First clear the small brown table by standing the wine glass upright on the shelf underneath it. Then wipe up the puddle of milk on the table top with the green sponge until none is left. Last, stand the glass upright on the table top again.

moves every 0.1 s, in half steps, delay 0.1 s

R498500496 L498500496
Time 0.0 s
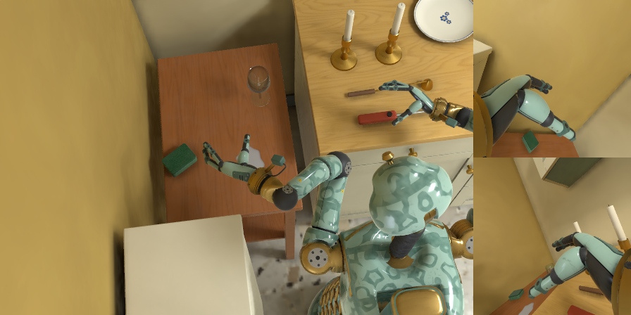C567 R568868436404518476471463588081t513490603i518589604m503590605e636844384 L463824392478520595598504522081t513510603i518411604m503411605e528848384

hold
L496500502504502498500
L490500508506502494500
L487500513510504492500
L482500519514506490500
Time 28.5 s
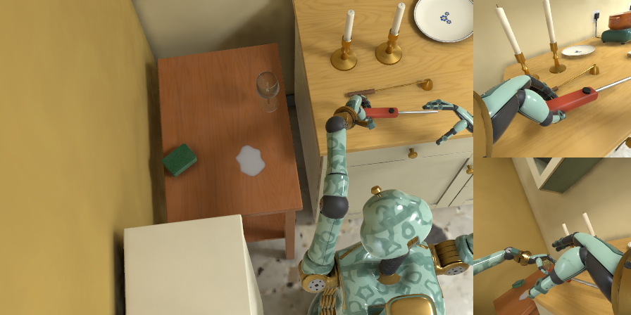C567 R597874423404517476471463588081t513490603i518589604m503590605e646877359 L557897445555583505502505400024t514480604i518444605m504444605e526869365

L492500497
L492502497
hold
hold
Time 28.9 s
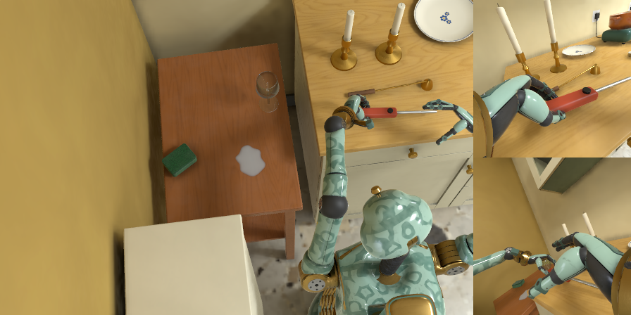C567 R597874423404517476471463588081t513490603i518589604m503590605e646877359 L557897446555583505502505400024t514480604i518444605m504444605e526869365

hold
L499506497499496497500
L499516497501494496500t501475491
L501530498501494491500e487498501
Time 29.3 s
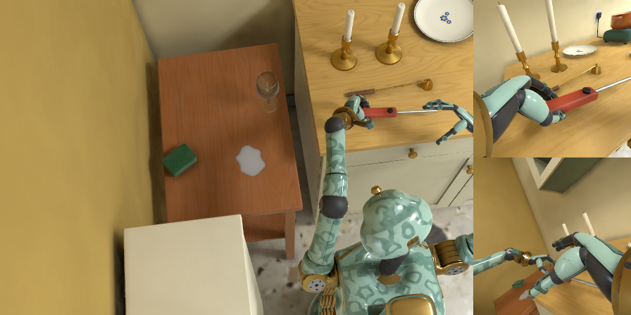C567 R597874423404517476471463588081t513490603i518589604m503590605e646877359 L557898446556583506504505400024t514480604i518444605m504444605e526869365

L501540498501492488500
L499536497500494493500
L498526496499496497500
L499518497499498497500
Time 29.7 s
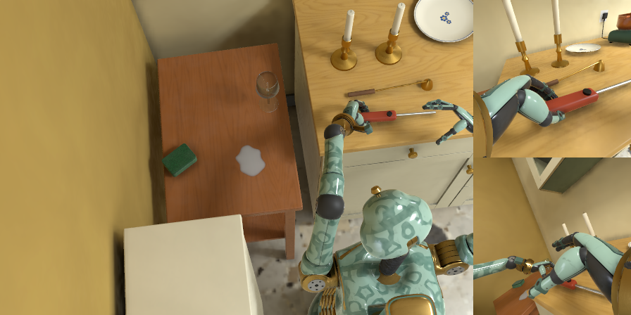C567 R596874423404517476471463588081t513490603i518589604m503590605e646877359 L557906446560579509509505400024t512480604i518444605m504443605e524868364

L499514497t502480495i500513496m500506498
Lt501493499i500505499m500502500
L498504496t500501500i500499500m500499500
Lt500502500i500498500m500498500
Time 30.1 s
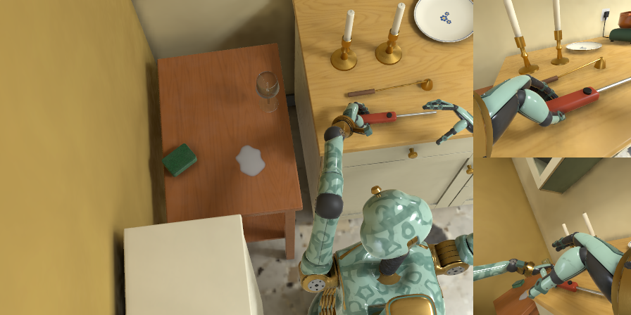C567 R597874423404517476471463588081t513490603i518589604m503590605e646877359 L558908446561579509509504401026t512482604i518444605m504443606e523868365

L497500498t500502500i500496500m500496500
L491494499t500503500i500496500m500495500
L481484497t500510500i500489500m500488500
L463470495501496498500t500512500i500486500m500487500
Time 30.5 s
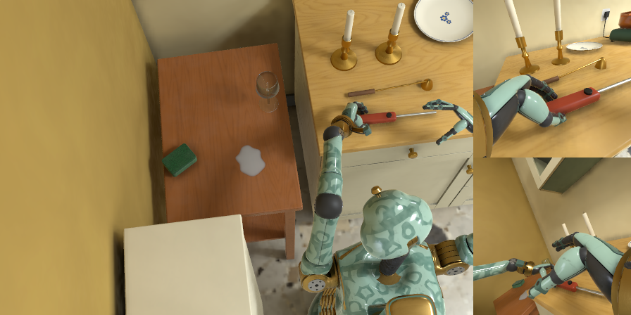C567 R597874423404517476471463588081t513490603i518589604m503590605e646877359 L556907446561579509509504401033t512485604i518439605m504439605e522868365

L446460495504492498500i500489500
L427456497505488496500t500505500
L413456500509482494500
L407464503513476492500
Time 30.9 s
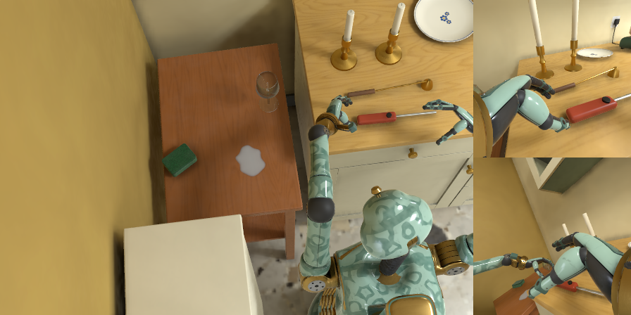C567 R597874423404517476471463588081t513490603i518589604m503590605e646877359 L546900446562577514515506401055t512495604i518427606m504427605e517866362

L407472506514472490500
L414482510514470490500
L421492510514468490500t501504500i500495500m500495500
L427498512512468489500t501512500i500487500m500487500
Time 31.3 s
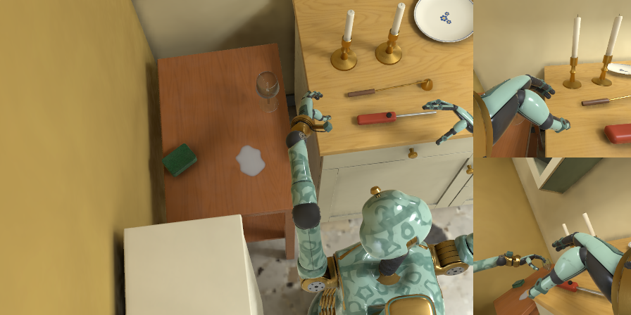C567 R596874423404517476471463588081t513490603i518589604m503590605e646877359 L526893449563570534535514407056t512496605i518427606m504427605e508863357

L430500511512470489500t501514499m500484500
L434502509512468489500i500491499
L437504509512468489500i500496499
L442504507511468488500t500502499i500497499
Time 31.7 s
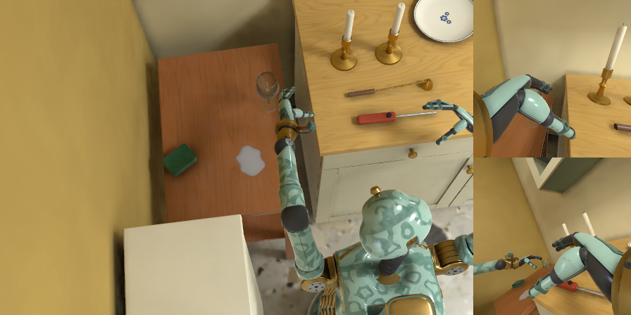C567 R597874423404517476471463588081t513490603i518589604m503590605e646877359 L508892454557559558560518422081t513509604i518413605m504411606e501863356

L445504507511468488500
L448506506512470486500
L450506507510470485500
L452506507508468484500
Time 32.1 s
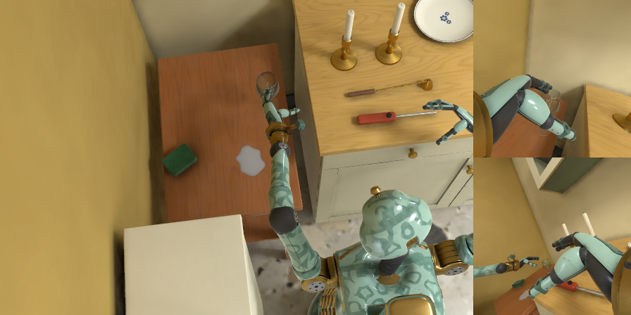C567 R597874423404517476471463588081t513490603i518589604m503590605e646877359 L496893457547548574579516440081t513510603i518411604m504410606e494866356

L456506505508468484500e483516515
L459508504508470484500e486516517
L461510505508472484500
L467510502507474486500
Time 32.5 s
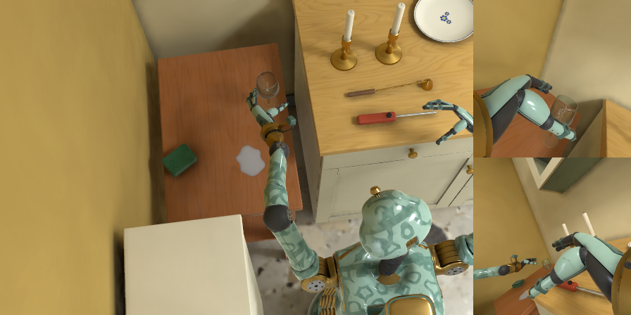C567 R596874423404517476471463588081t513490603i518589604m503590605e646877359 L486894459533538586592508461081t513510603i518411604m504410606e491869358

L473508501504478486500
L483504501504484491500
L491502499503490495500
hold
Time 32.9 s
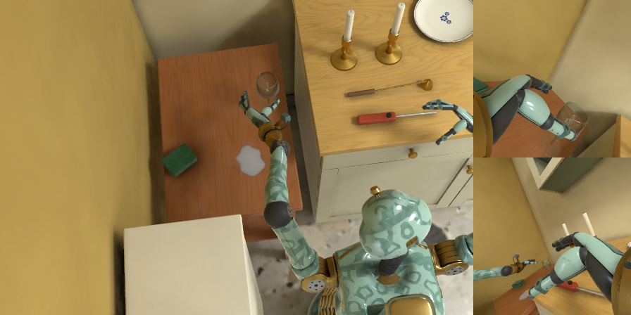C567 R596874423404517476471463588081t513490603i518589604m503590605e646877359 L481896460523533592597501475081t513510603i518411604m504410606e491870360

L497500498
hold
L499502497
hold
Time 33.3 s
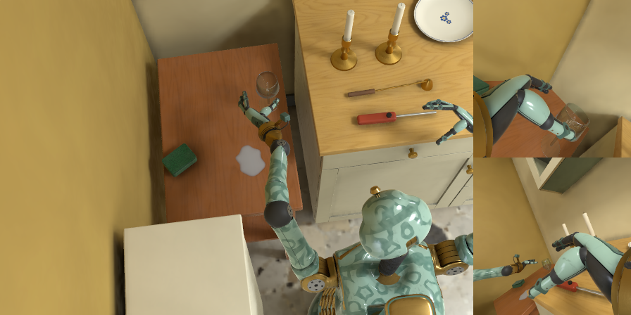C567 R597874423404517476471463588081t513490603i518589604m503590605e646877359 L480896460523532592597500476081t513510603i518411604m504410606e491870361

hold
hold
hold
hold
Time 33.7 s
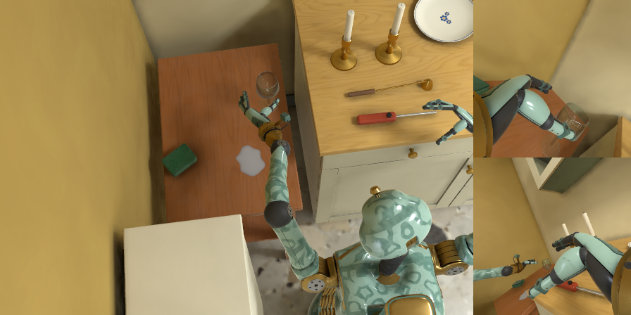C567 R597874423404517476471463588081t513490603i518589604m503590605e646877359 L480896460523532592597500476081t513510603i518411604m504410606e491870361

hold
hold
hold
hold
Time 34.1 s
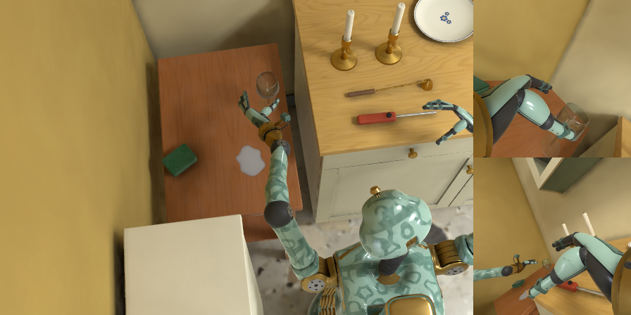C567 R597874423404517476471463588081t513490603i518589604m503590605e646877359 L480896460523532592597500476081t513510603i518411604m504410606e491870361

hold
hold
hold
hold
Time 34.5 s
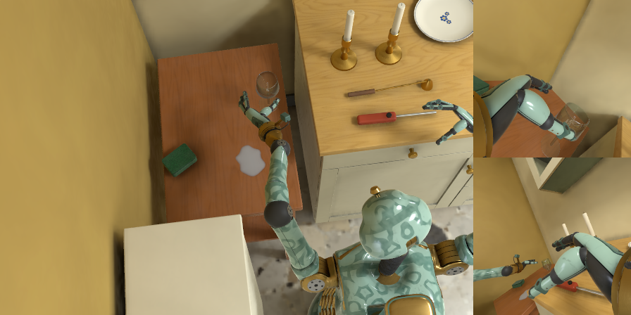C567 R597874423404517476471463588081t513490603i518589604m503590605e646877359 L480896460523532592597500476081t513510603i518411604m504410606e491870361

hold
hold
L501506503
L504514512
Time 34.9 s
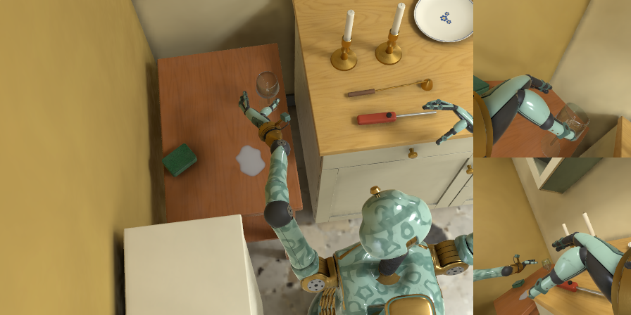C567 R597874423404517476471463588081t513490603i518589604m503590605e646877359 L480896460523532592597500476081t513510603i518411604m504410606e491870361

L507528529500498500500
L511538541
L514542548
L514540548
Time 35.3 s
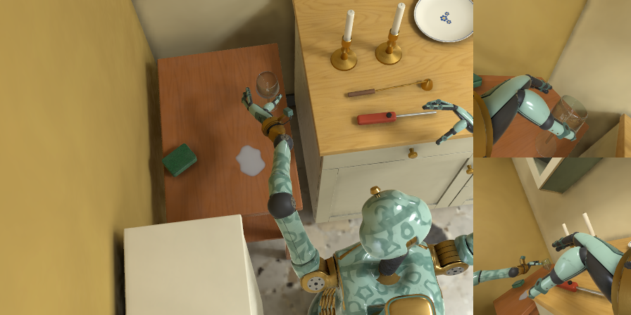C567 R596874423404517476471463588081t513490603i518589604m503590605e646877359 L482902467522533592597500477081t513510603i518411604m504410606e493875368

L511532538
L505522525
L503512514
L501506506t499491502i500504501m500504500
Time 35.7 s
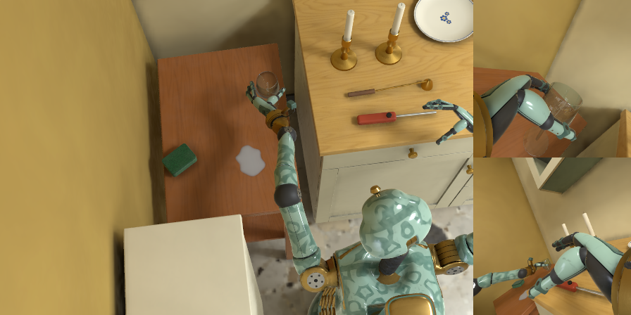C567 R597874423404517476471463588081t513490603i518589604m503590605e646877359 L485909477522533592597500477081t513510603i518411604m504410606e497883377

L501504503t499484502i500512501m500512500
L502504501i500512501
Lt500495500i500511500m500511500
Lt500502500i499500500m500499500
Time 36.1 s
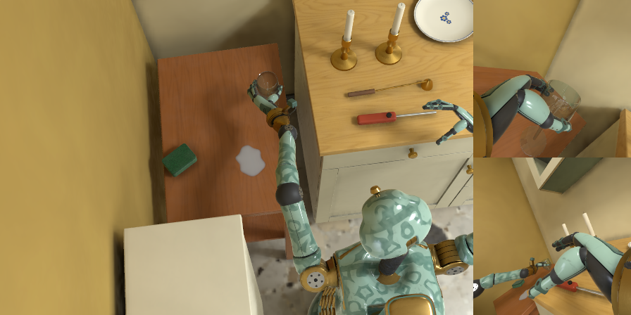C567 R597874423404517476471463588081t513490603i518589604m503590605e646877359 L485910478522532592597500477066t512498605i518421605m504419605e499885378

L498502496t500495501i499503501m500501500
Lt501485501i499505501m500501500
L498494496t501482500i500510501m500505500
L498484496t500484500i500510501
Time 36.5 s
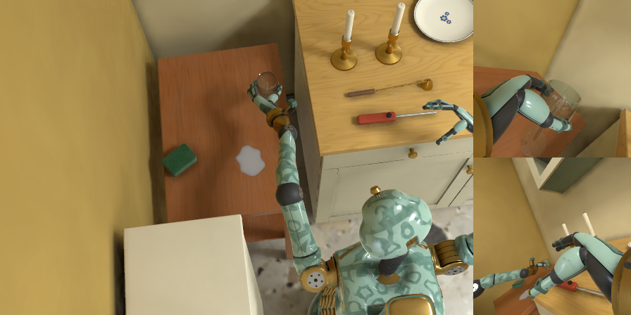C567 R597874423404517476471463588081t513490603i518589604m503590605e646877359 L485910478522533592597500477065t513497605i518421606m504419605e499885378

L499470494i500512501m500507500
L500462493
L499466494
L499478494
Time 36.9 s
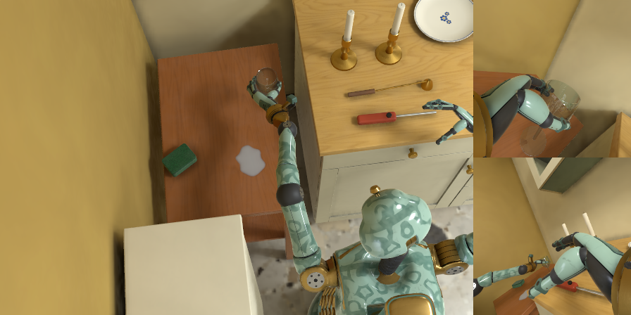C567 R597874423404517476471463588081t513490603i518589604m503590605e646877359 L485903478522533592597500477063t512496605i518421606m504420606e499883377

L499490494
hold
hold
hold
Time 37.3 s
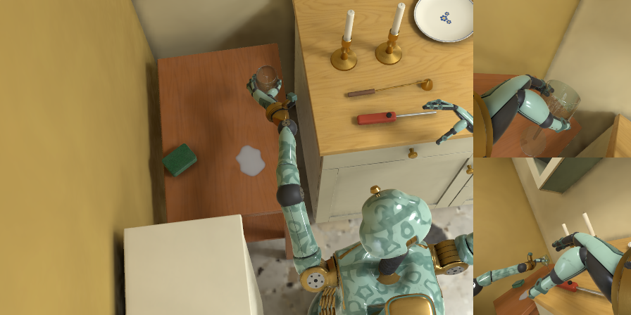C567 R597874423404517476471463588081t513490603i518589604m503590605e646877359 L485901478522533592597500477063t512496605i518421606m504420606e499883377

hold
hold
hold
hold
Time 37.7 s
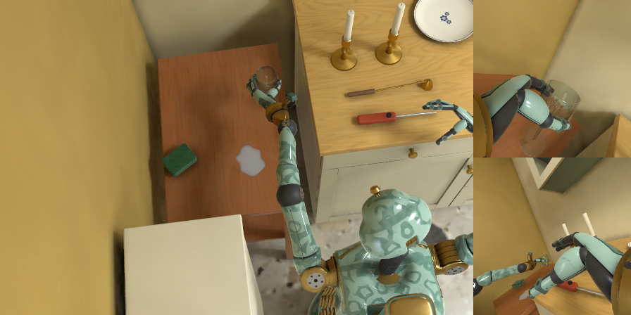C567 R597874423404517476471463588081t513490603i518589604m503590605e646877359 L485901478522532592597500477063t512496605i518421606m504420606e499883377

L498500482500492500500
L496498466500486500500
L497496447500476500500
L494496433498468499500
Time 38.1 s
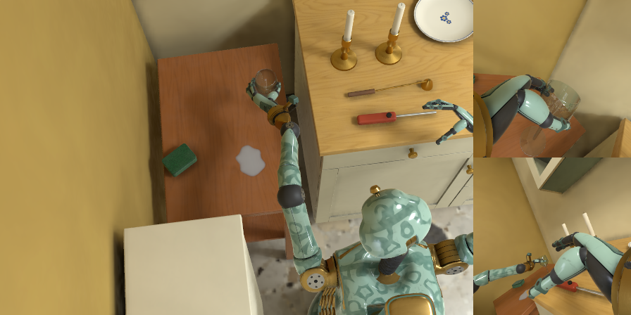C567 R597874423404517476471463588081t513490603i518589604m503590605e646877359 L484901474515532593599500485063t512496605i518421606m504420606e500880375

L492498425498464499500
L491498422500462500500
L492498425500462500500
L492498425500462500500
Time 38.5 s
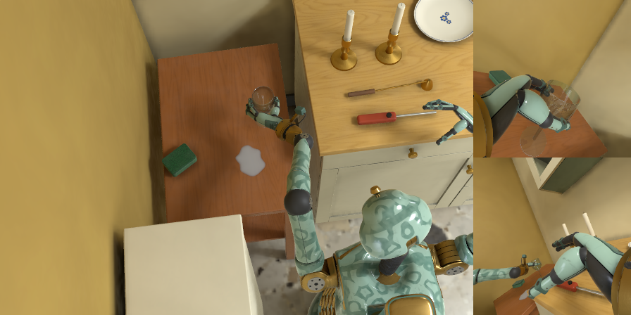C567 R597874423405517476471463588081t513490603i518589604m503590605e646877359 L482900458489532594599500512063t512496605i518421606m504420606e504871368

L490498424498460499500
L490498424498460499500t502486500
L490498424500462500500
L490498424500462500500
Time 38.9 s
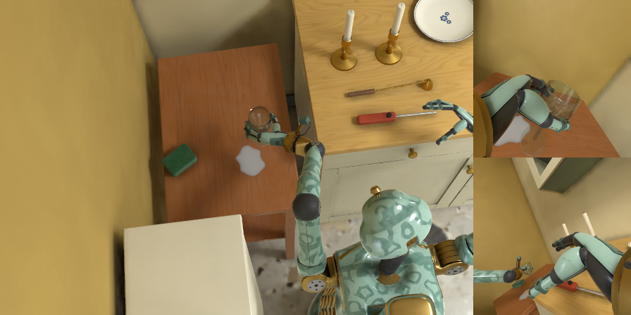C567 R597874423404517476471463588081t513490603i518589604m503590605e646877359 L479899443465532588593500537063t512496605i518421606m504420606e509867363

L491500427498460499500
L491500427499460497500
L492500425498462499500
L490500424498462499500e521496494
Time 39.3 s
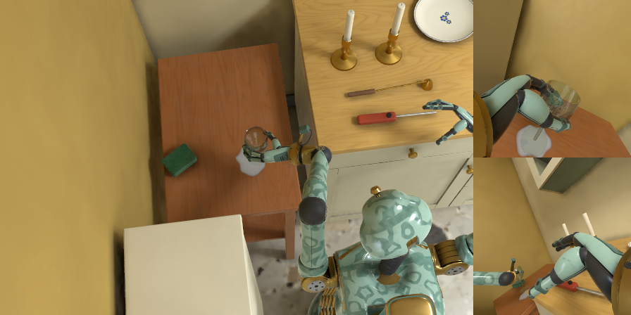C567 R597874423404517476471463588081t513490603i518589604m503590605e646877359 L476899425439532572576500565063t513496605i518421606m504420606e512864360

L489500426500460500500e517498497
L491502427500460500500e510500499
L490504424499460497500
L489504423499460497500
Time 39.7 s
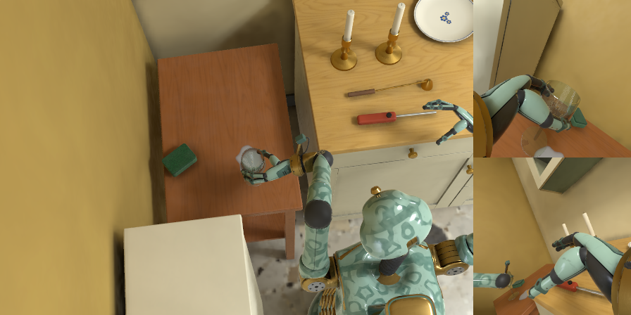C567 R597874423404517476471463588081t513490603i518589604m503590605e646877359 L474899408421532552555500584063t513496605i518421606m504420606e515863357

L489504423500462500500
L490508421500462500500
L490512421498460499500
L489514418498460499500e514500497
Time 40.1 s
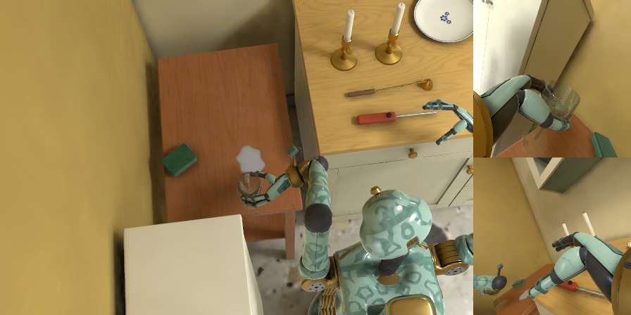C567 R597874423404517476471463588081t513490603i518589604m503590605e646877359 L471900390409532527529500596063t513496605i518421606m504420606e515862355

L488522413501460498500e515500496
L490530414501464498500
L495544432499478497500
L501560455498494499500
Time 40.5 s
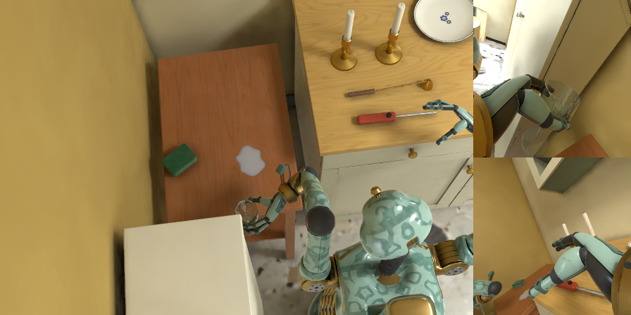C567 R597874423404517476471463588081t513490603i518589604m503590605e646877359 L468905371405532503503500600063t513496605i518421606m504420606e517861352

L509580475500512500500e498514535
L517596489501524498500e503524550
L519604493499530497500e516540563
L520604492499530497500e525556574
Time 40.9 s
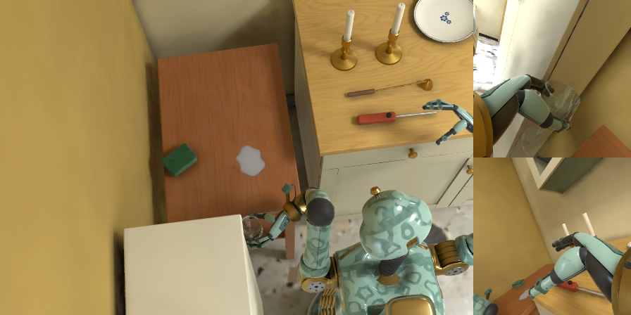C567 R597874423404517476471463588081t513490603i518589604m503590605e646877359 L471924367406531514515500599063t513496605i518422606m504420606e517864359

L520604492499530497500e514572581
L517606492501530496500e495592583
L511608498502532497500e489612579
L504608501501532498500e485630567
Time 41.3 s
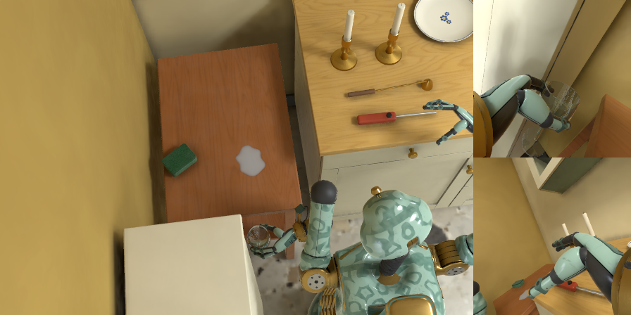C567 R597874423404517476471463588081t513490603i518589604m503590605e646877359 L475947367412532536538501592063t513496605i518422606m504420606e521881377

L502608501499534497500e481638547
L501608503501534496500e489638524
L498608503501536496500e489632505
L493606503499536497500e498622489
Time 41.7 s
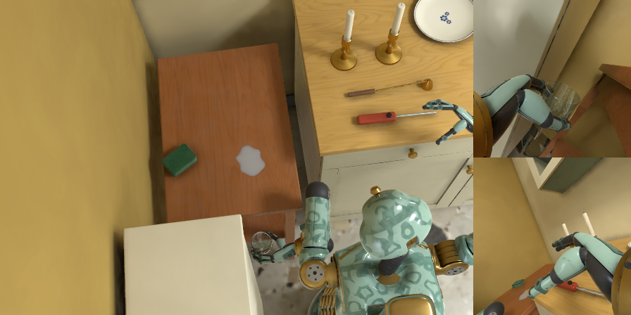C567 R596874423404517476471463588081t513490603i518589604m503590605e646877359 L476969369423532555559500581063t513496605i518422606m504420606e519912388

L490606508498536499500e508614474
L489604512498536499500
L486598517499538497500
L482592524499538497500
